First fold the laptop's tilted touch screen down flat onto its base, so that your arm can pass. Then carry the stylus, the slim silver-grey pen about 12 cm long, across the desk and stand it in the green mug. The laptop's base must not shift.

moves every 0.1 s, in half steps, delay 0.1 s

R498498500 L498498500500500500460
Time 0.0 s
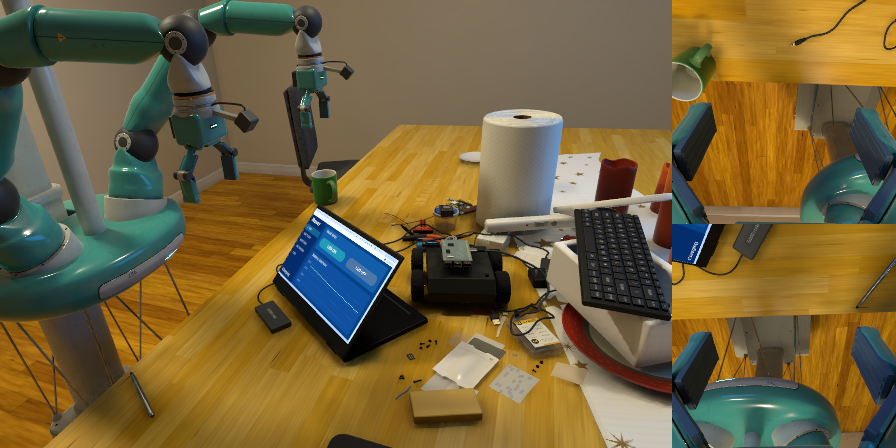C525 R442561427500600500463500407096e370502429 L480561536500600500462500407096e410502554

R498496500 L507510487496500496460
L523532466489502491460
L535552445483504486460
L540564434478504482460
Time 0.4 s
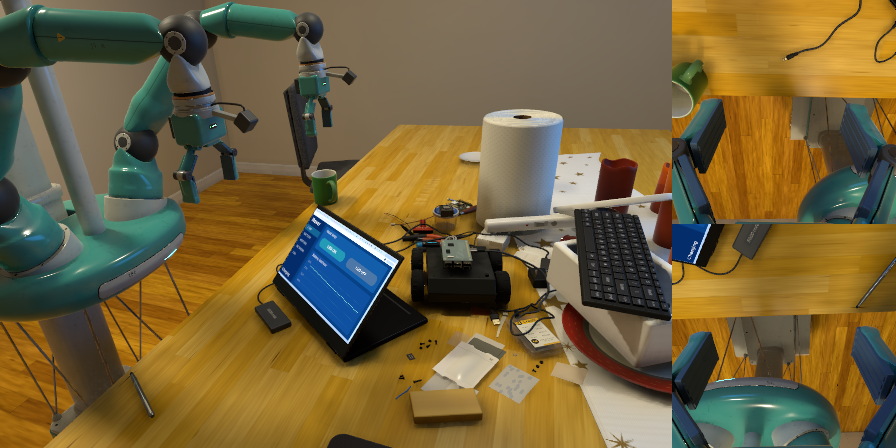C525 R442561427500600500463500407096e370502429 L483566531504600495461497408078e411502554

L544568430476504482461
L544570430474504480500
L546570428474504480500
L546568428476506480500
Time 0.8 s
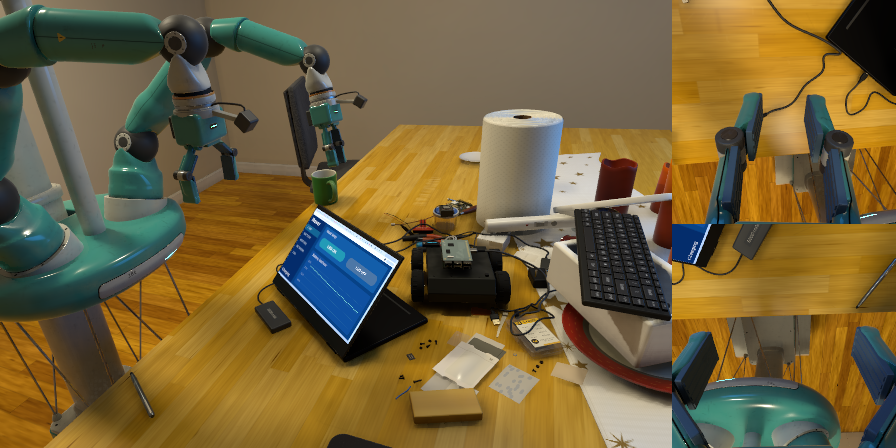C525 R442561427500600500463500407096e370502429 L493582516517596477458486411032e417506552

L545566426476506480500
L543566426476504480500
L543564424474504480500
L541562422474504478500
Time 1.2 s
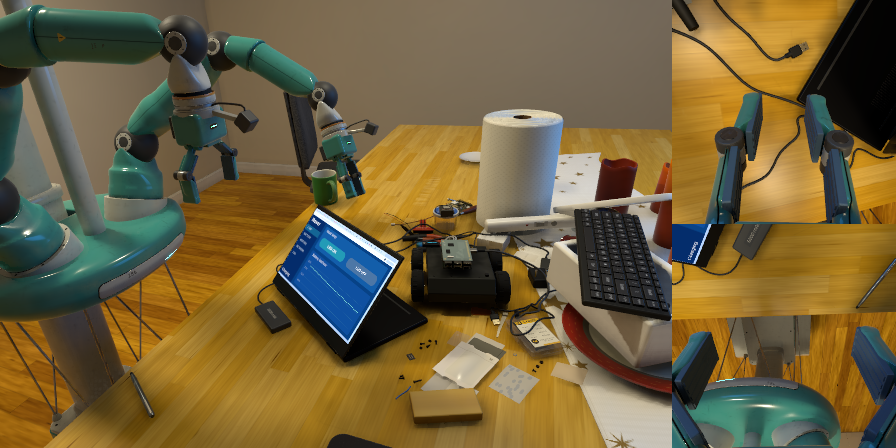C525 R442561427500600500463500407096e370502429 L504599497529586458451476416032e427517546

L541558418476504478500
L539556416476504480500
L538552414476504480500
L537548416476504480500
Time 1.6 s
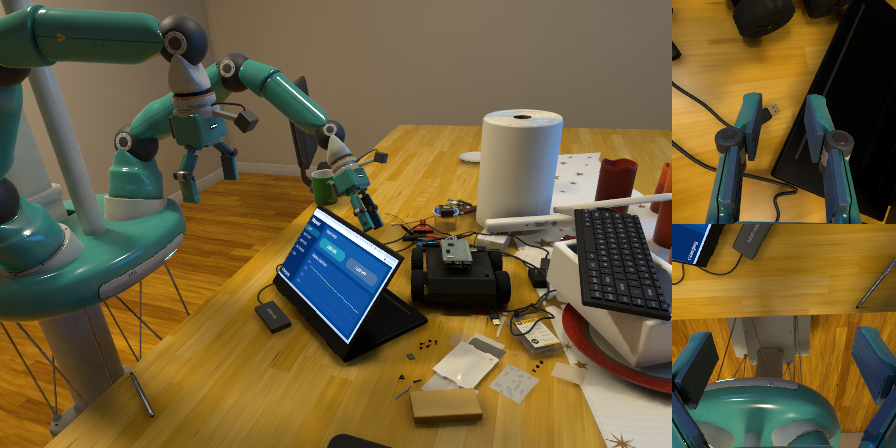C525 R442561427500600500462500407096e370502429 L511610482537575445446470422032e433527541

L530540427483502486500
L523530440491502493500
L514514461
L506502481
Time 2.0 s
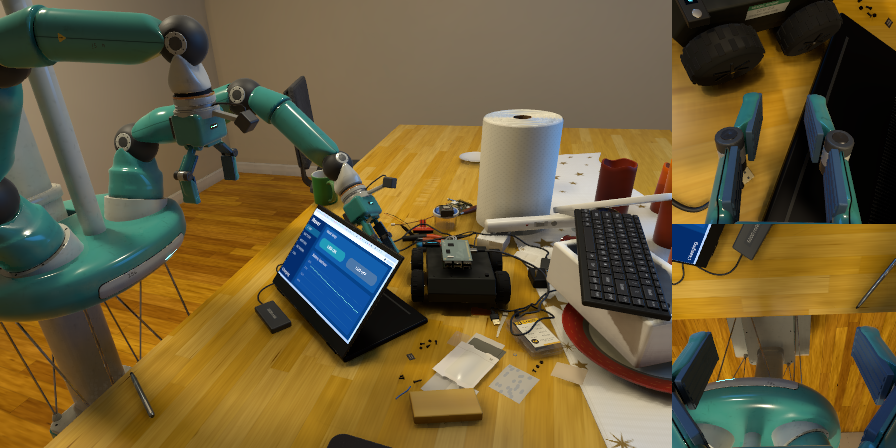C525 R442562427500600500463500407096e370502429 L517620466541566438442467426032e439543531

hold
hold
hold
hold
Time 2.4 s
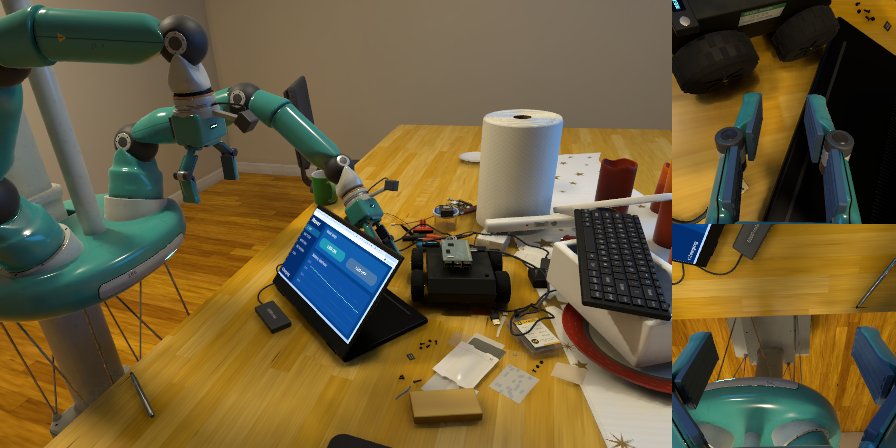C525 R442561427500600500463500407096e370502429 L517620466542566437441467426032e439543531

hold
L498492502
hold
hold
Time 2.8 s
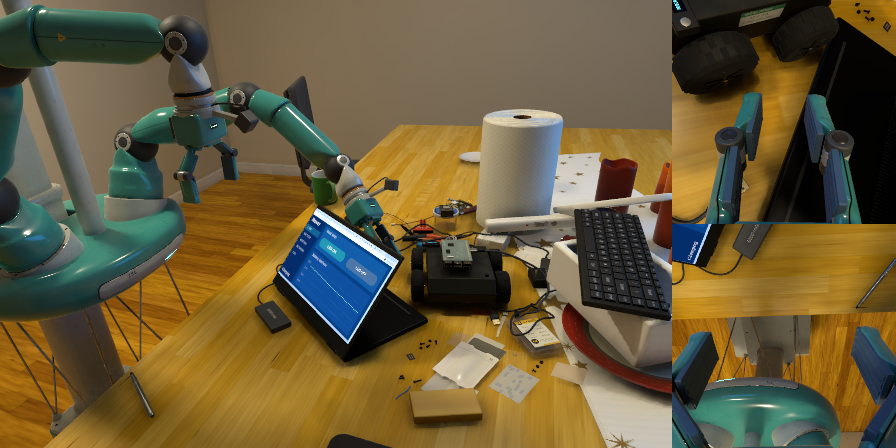C525 R442561427500600500463500407096e370502429 L517619466542566437441467426032e439543531

hold
R490496477 L513504489
R480496452 L528510477
R474496438 L534510479
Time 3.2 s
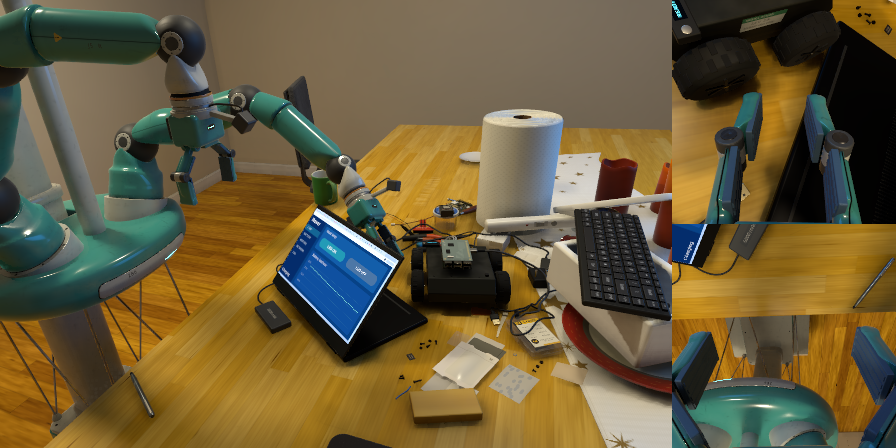C525 R441561424500600500462500407096e369502428 L519620465542566437441467426032e439545530

R472498438 L537502487
R472496438 L534496493
R474496436 L530490495
R474496434 L511464507502502502500
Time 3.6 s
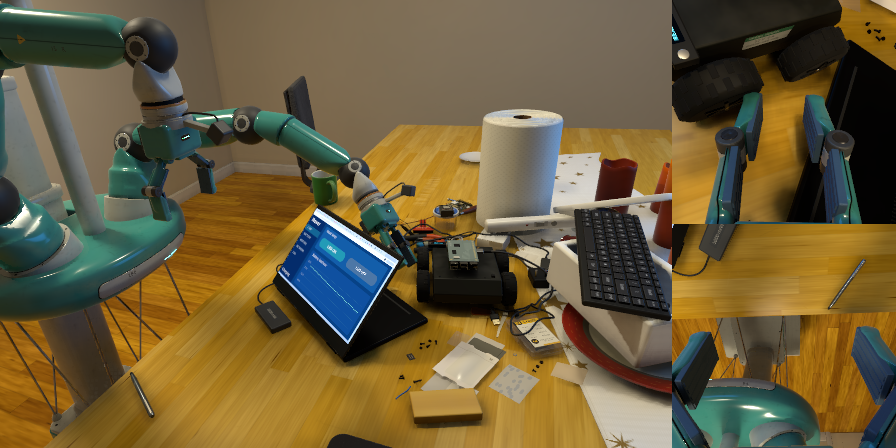C525 R435561410500600500463500407096e365501422 L526622462541566437442467426032e440557525

R472496436 L492434519505504508500
R470496438 L474408520512506517500
R470496438 L459404518518506524500
R474496436 L455406512520498526500
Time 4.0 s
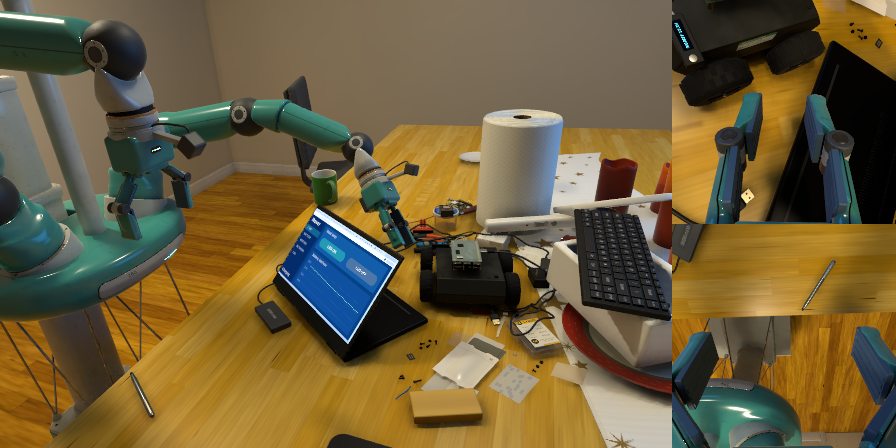C525 R429561396500600500463500407096e361502416 L524608465533573441442466426032e440551525

R474496438 L448414507520490524500
R475496442 L446426501520480518500
R477496450 L447438497519474512500
R487496471 L451452492519470508500
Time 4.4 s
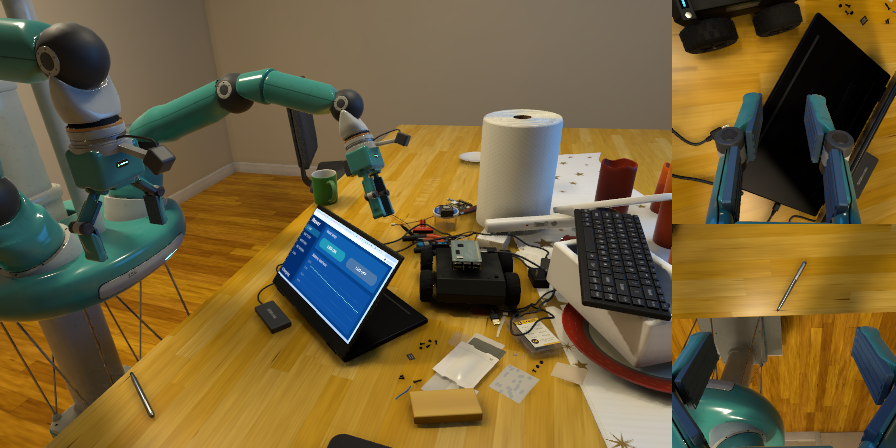C525 R424561383500600500463500407096e358503412 L514592466526585455456469416032e435537524

L455462492517468507500
L459472492514466503500
R498496502 L461478491514466501500
L463482491514466499500
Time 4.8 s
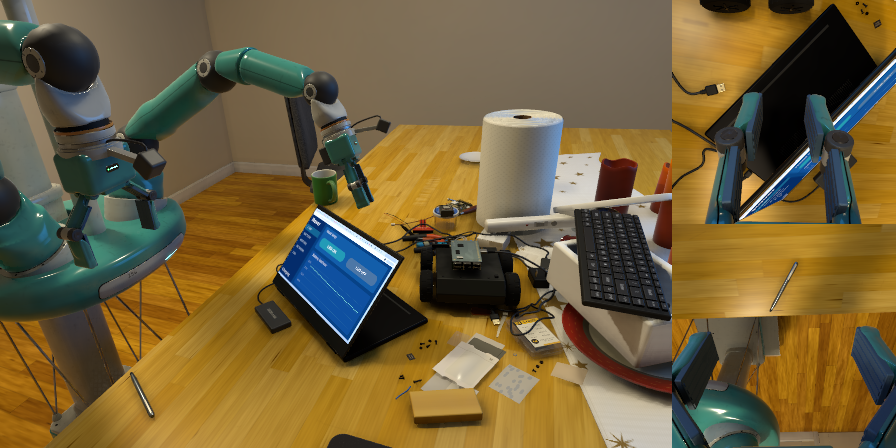C525 R423562381500600500463500407096e358504410 L505585464532591472478479405032e427524521

L465486493512466497500
L467488493512466495500
L469492493512466495500
L471494493512466495500
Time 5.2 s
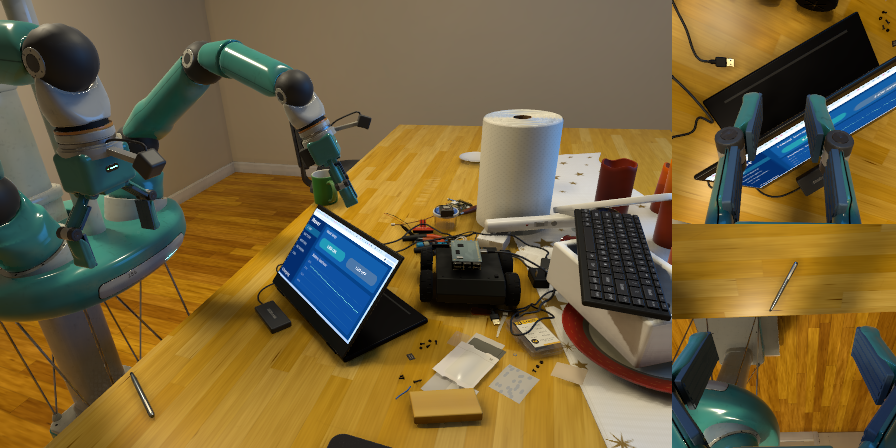C525 R423561381500600500462500407096e358503410 L497582463540591492506489401032e421518515

L473496492511466493500
L475498494511466491500
L475500494509466491500
L475502494509466493500
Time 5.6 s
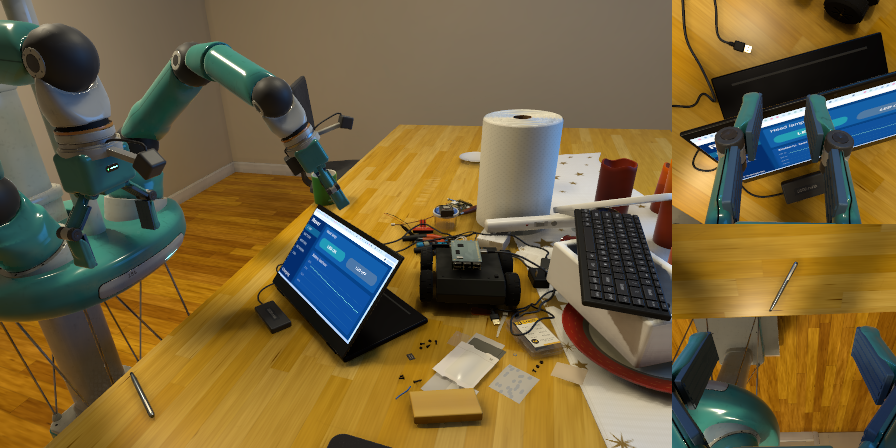C525 R423562381500600500463500407096e358503410 L492583461545589508527495404032e418518510

L477504494511466493500
L482506496509470493500
L486508495507476493500
L492504499504486496500
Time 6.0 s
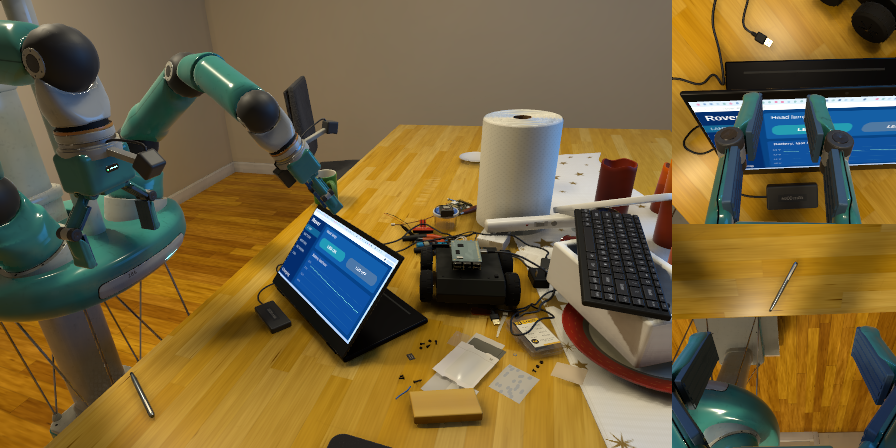C525 R423562381500600500462500407096e358503410 L488585460546585526550500413032e416524500

hold
hold
hold
hold
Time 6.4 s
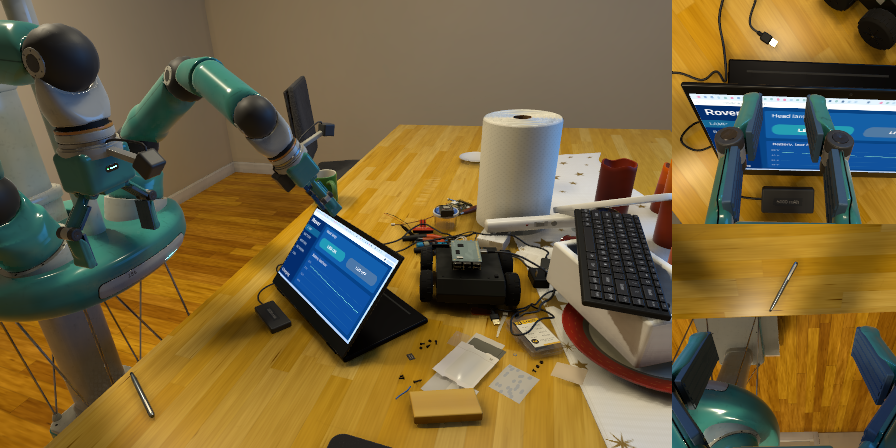C525 R423561381500600500463500407096e358503410 L487585460546585527552500414032e416524500

R498494500
hold
R498494500
hold
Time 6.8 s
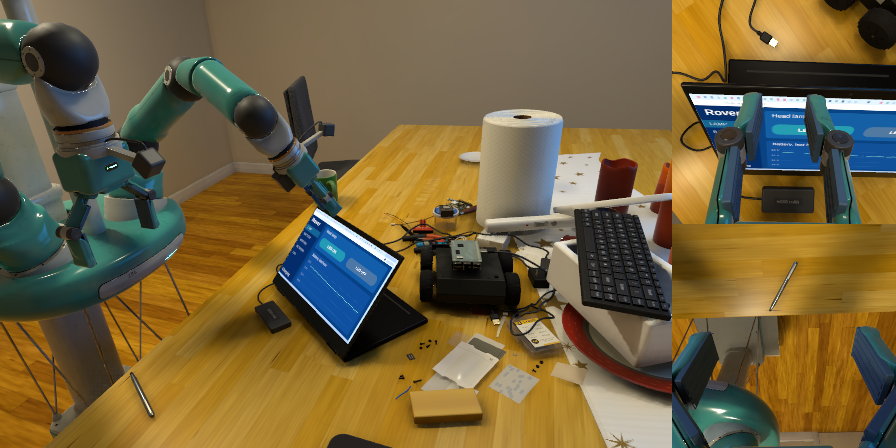C525 R423561381500600500463500407096e358503410 L487585460546585527552500414032e416524500

hold
L509508507
L519520512500500502500
L530528517498500504500
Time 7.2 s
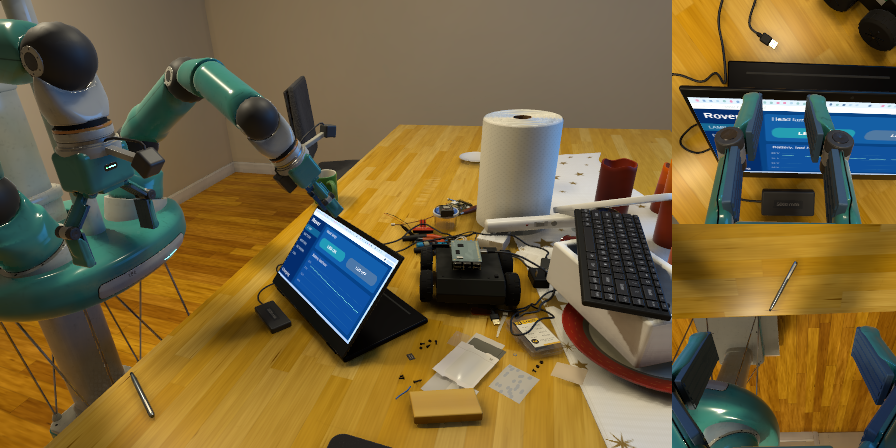C525 R423561380500600500463500407096e358503410 L489587461545585527552500414032e417525500

L534530521
L534534523496502504500
L536542525
L538552525496500504500
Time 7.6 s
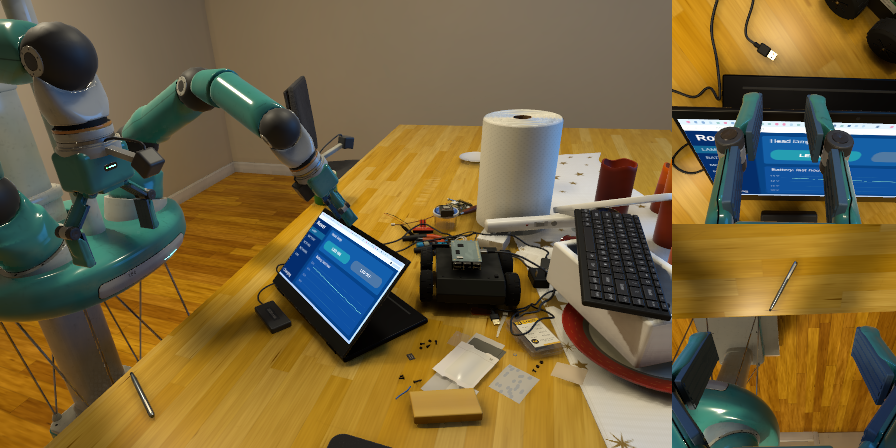C525 R423561380500600500463500407096e358503410 L496594465543587525551500414032e421530501

L536560523496500504500
L532564519496500504500
L528566518497500506500
L523566514497500506500
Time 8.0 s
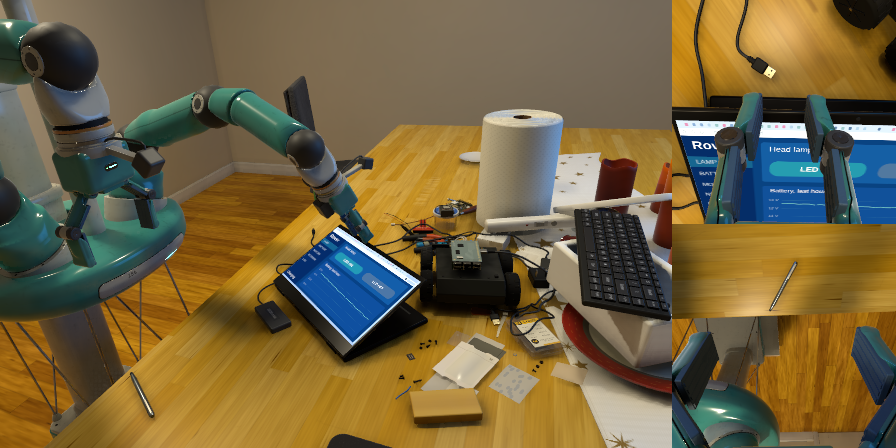C525 R423561380500600500463500407096e358503410 L504608470539589524551500414032e427540502

L519564512496500504500
L513558509
L507548505498500502500
L502536502498500502500
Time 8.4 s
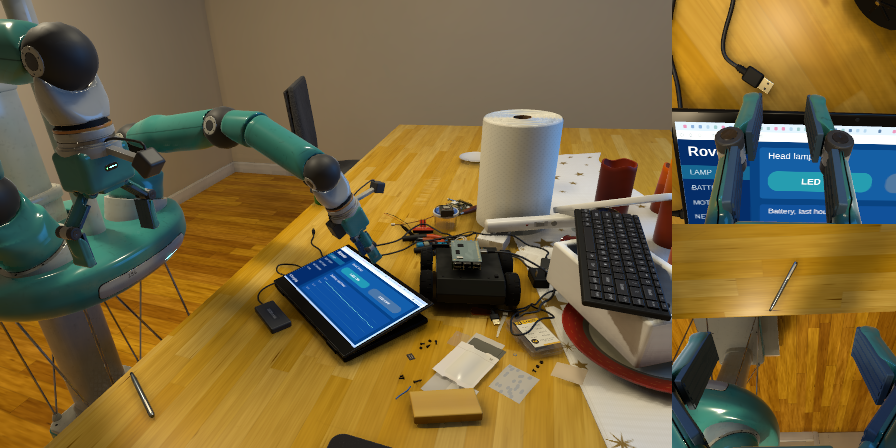C525 R423561380500600500463500407096e358503410 L507622472536591522552500414032e431552502

L500526502498500502500
L500514500
hold
hold
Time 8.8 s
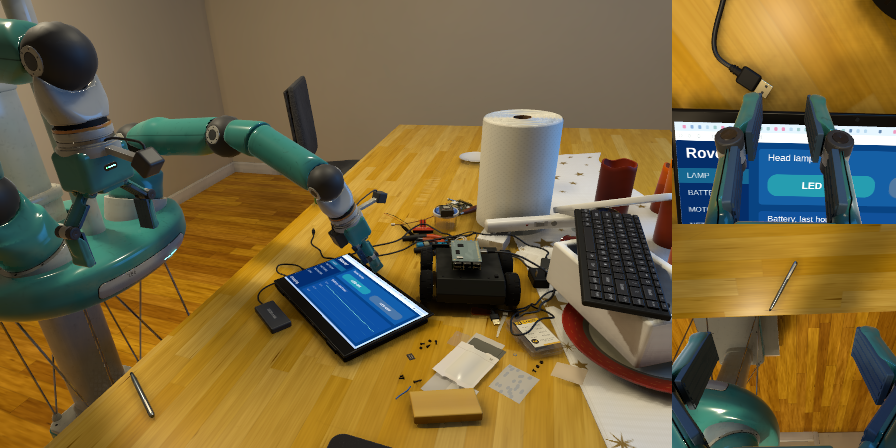C525 R423561380500600500462500407096e358503410 L508627472535591521552500414032e431557502

hold
R489530509498508496460 L494476501496504504500
R480564518495516490460 L488450499495508511500
R470580523495520488460 L478424496489512517500
